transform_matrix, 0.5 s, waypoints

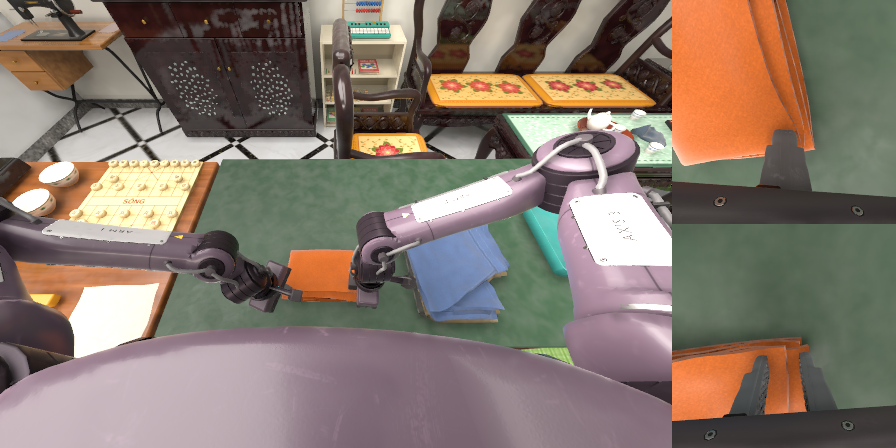R 296 -66 784, 1 0 -100, -100 4 -1, 27. L 299 147 785, 21 -19 -96, -91 32 -26, 0. Base. Head 2 58. Camera 123 3 1412, 53 2 -85, 4 -100 0
right matrix: -0.041 -0.999 0.006 0.296 -0.999 0.041 -0.001 -0.066 0.000 -0.006 -1.000 0.784; gripper: 0.027
left matrix: -0.359 -0.910 0.209 0.299 -0.927 0.322 -0.189 0.147 0.105 -0.261 -0.960 0.785; gripper: 0.000
base: 0.000 0.000 0.000
head: 0.037 1.004

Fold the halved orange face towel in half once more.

right matrix: -0.042 -0.999 -0.020 0.298 -0.999 0.042 0.001 -0.066 0.000 0.020 -1.000 0.782; gripper: 0.021
left matrix: -0.357 -0.910 0.209 0.299 -0.929 0.325 -0.175 0.149 0.091 -0.256 -0.962 0.784
head: 0.038 1.004
